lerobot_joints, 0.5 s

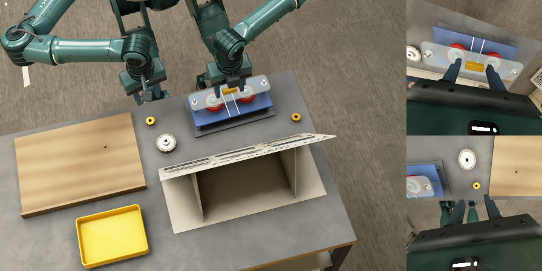R joints 94 52 -84 113 -85 97 -123, 418 -211 147, 0 0 -100, 6 -100 0, 44. L joints 96 14 -94 85 -84 88 65, 469 5 114, 0 0 -100, 10 99 0, 57. Torso joints 305. Base. Camera 1282 -344 1533, -44 14 -88, 38 92 -4
{"right_j1.pos": 94.0, "right_j2.pos": 52.0, "right_j3.pos": -84.5, "right_j4.pos": 112.6, "right_j5.pos": -84.5, "right_j6.pos": 97.0, "right_j7.pos": -122.7, "right_grip.pos": 40, "left_j1.pos": 95.7, "left_j2.pos": 13.8, "left_j3.pos": -93.6, "left_j4.pos": 85.5, "left_j5.pos": -84.2, "left_j6.pos": 88.1, "left_j7.pos": 65.5, "left_grip.pos": 52, "t1.pos": 305.2, "forward.pos": 0.0, "left.pos": 0.0, "turn_left.pos": 0.0}

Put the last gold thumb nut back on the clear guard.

{"right_j1.pos": 92.5, "right_j2.pos": 52.6, "right_j3.pos": -85.2, "right_j4.pos": 113.1, "right_j5.pos": -86.1, "right_j6.pos": 95.6, "right_j7.pos": -123.0, "right_grip.pos": 40, "left_j1.pos": 97.8, "left_j2.pos": 15.0, "left_j3.pos": -92.3, "left_j4.pos": 84.7, "left_j5.pos": -82.4, "left_j6.pos": 90.3, "left_j7.pos": 67.0, "left_grip.pos": 40, "t1.pos": 305.1, "forward.pos": -0.1, "left.pos": 0.1, "turn_left.pos": 0.0}
